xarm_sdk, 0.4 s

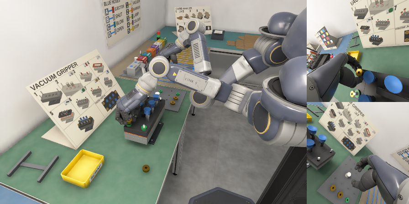R 490 -248 993, 1 0 -100, 98 21 1, 32, tips 15 23 124, 24 70 125, 7 70 126, -10 40 66, -21 39 60. L 515 95 938, 0 -1 -100, -74 -68 0, 18, tips 14 -30 124, 24 -63 125, 6 -62 125, -10 -41 57, -21 -41 52. Base. Camera 210 572 1411, 32 -75 -57, -92 -40 0
right.set_servo_cartesian([489.8, -248.3, 993.3, 179.7, 0.0, 101.9])
right.set_gripper_position(287)
right.move_thumb(15.3, 22.9, 124.3)
right.move_index(23.7, 70.3, 125.0)
right.move_middle(6.8, 70.4, 125.6)
right.move_ring(-10.0, 40.1, 65.8)
right.move_little(-21.2, 38.8, 59.8)
left.set_servo_cartesian([514.5, 95.0, 938.0, 179.8, -0.3, -47.3])
left.set_gripper_position(158)
left.move_thumb(13.8, -29.9, 124.1)
left.move_index(23.6, -62.9, 125.3)
left.move_middle(6.1, -62.5, 125.3)
left.move_ring(-10.1, -40.7, 57.1)
left.move_little(-21.4, -40.5, 52.0)
base.move(0.0, 0.0, 0.0)

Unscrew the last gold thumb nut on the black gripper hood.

right.set_servo_cartesian([489.8, -248.2, 993.3, 179.7, 0.1, 101.9])
right.set_gripper_position(286)
right.move_thumb(14.6, 23.7, 124.3)
right.move_middle(6.8, 70.5, 125.6)
right.move_ring(-10.0, 40.1, 65.5)
right.move_little(-21.1, 38.8, 59.9)
left.set_servo_cartesian([515.1, 95.2, 938.4, 180.1, 0.1, -40.3])
left.set_gripper_position(26)
left.move_thumb(17.9, -50.0, 118.0)
left.move_index(21.9, -51.8, 121.6)
left.move_middle(5.4, -52.8, 121.3)
left.move_ring(-9.9, -43.3, 55.6)
left.move_little(-21.0, -40.5, 52.0)
base.move(-0.2, -0.1, 0.0)
